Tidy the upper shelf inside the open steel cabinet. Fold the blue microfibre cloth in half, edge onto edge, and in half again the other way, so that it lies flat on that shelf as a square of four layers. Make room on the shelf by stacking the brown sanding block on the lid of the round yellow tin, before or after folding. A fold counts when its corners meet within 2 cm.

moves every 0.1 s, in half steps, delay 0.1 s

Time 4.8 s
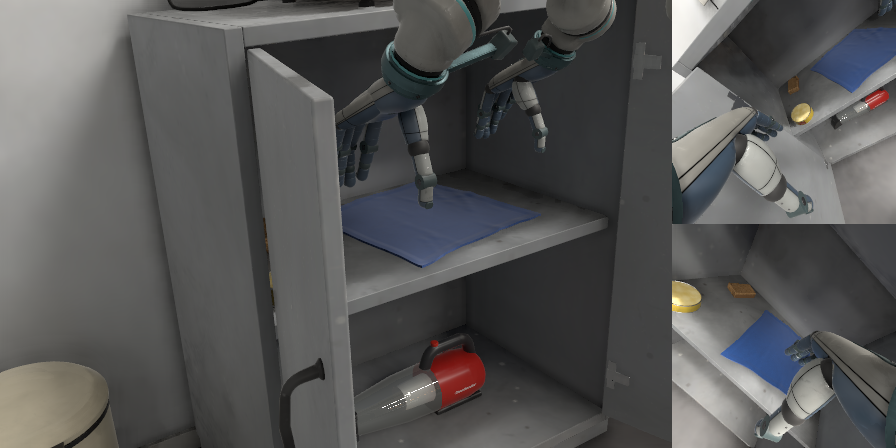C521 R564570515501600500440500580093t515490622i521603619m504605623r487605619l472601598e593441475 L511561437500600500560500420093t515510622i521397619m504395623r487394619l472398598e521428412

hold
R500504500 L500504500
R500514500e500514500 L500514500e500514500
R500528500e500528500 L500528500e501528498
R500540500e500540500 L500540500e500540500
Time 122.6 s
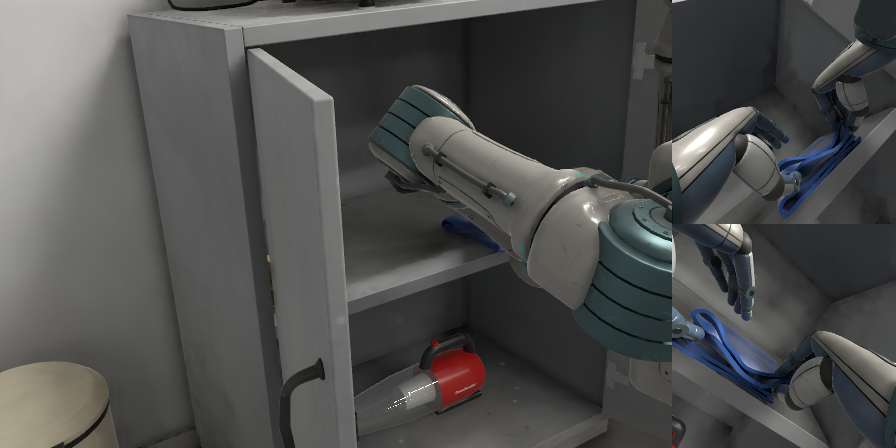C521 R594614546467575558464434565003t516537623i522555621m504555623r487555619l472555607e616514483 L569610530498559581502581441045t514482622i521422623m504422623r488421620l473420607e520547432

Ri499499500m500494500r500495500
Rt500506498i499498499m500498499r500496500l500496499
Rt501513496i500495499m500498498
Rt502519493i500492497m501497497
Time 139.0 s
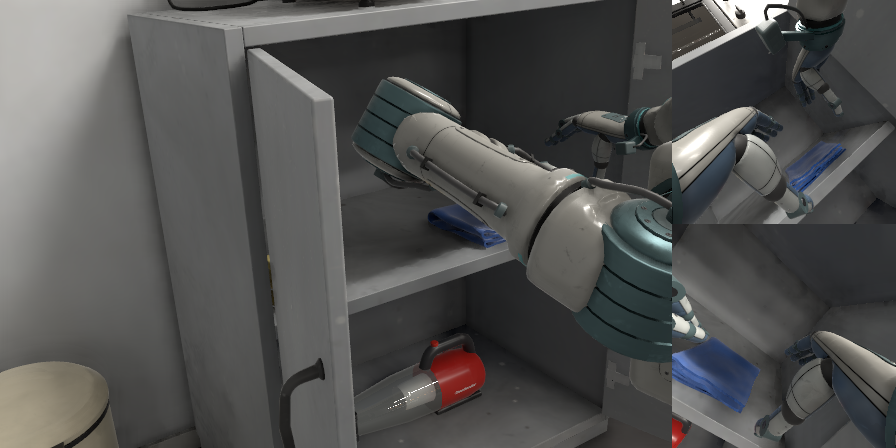C521 R597590540473583548460445573093t515490622i521603619m504605623r487605619l471601599e621494453 L578599508488564576511577437093t515510622i521397619m504395623r487395619l471399599e516543428

L500500500
hold
hold
hold
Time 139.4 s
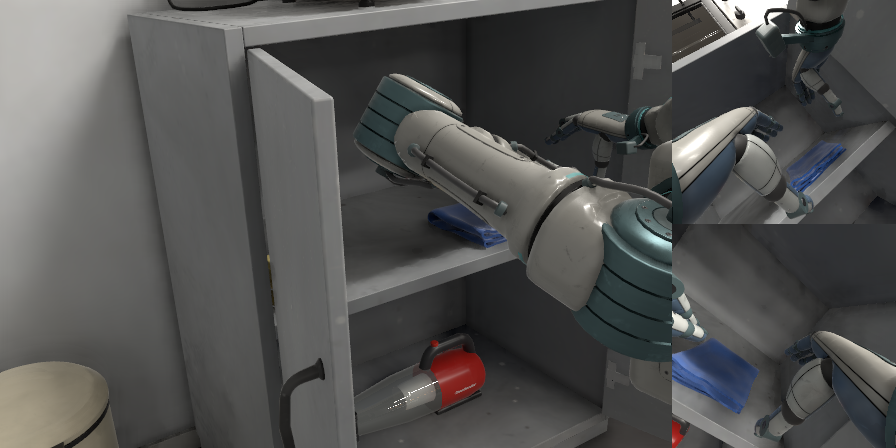C521 R597590540473583548459444573093t515490622i521603619m504605623r487605619l471601599e620494453 L578599507487564576511577437093t515510622i521397619m504395623r487395619l471399599e516543428

hold
hold
hold
hold
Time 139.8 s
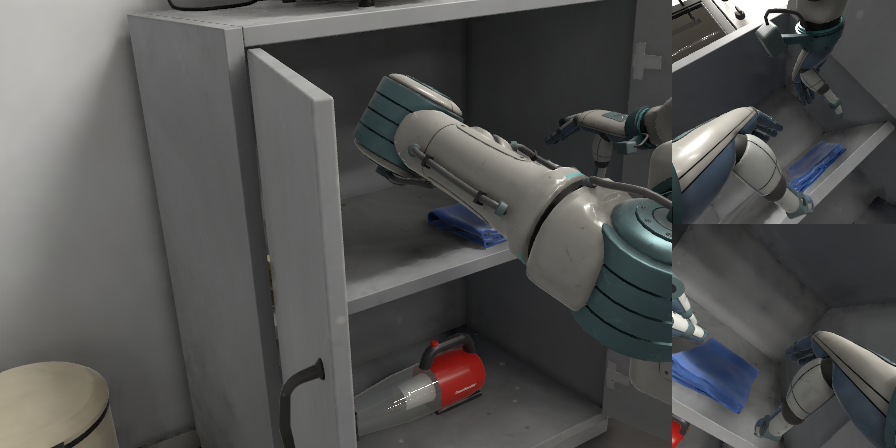C521 R597590540473583548459445573093t515490622i521603619m504605623r487605619l471601599e620494453 L578599507487564576511577437093t515510622i521397619m504395623r487395619l471399599e516543428

hold
hold
hold
hold
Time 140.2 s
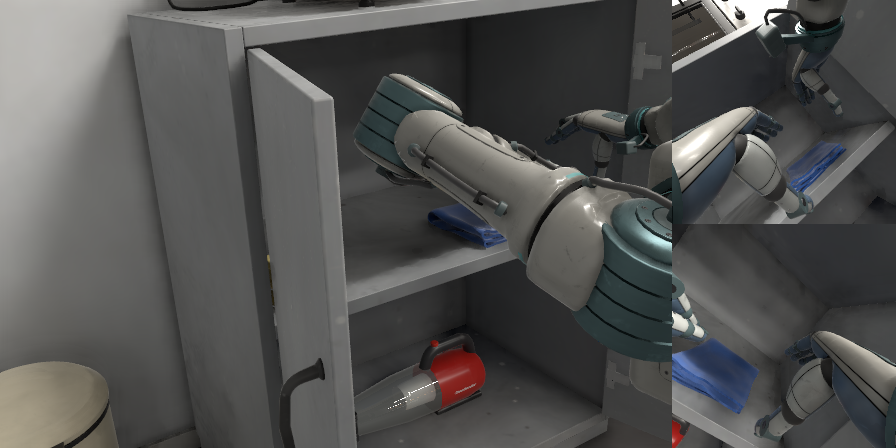C521 R597590540473583548459445573093t515490622i521603619m504605623r487605619l471601599e620494453 L578599507487564576511577437093t515510622i521397619m504395623r487395619l471399599e516543428

done
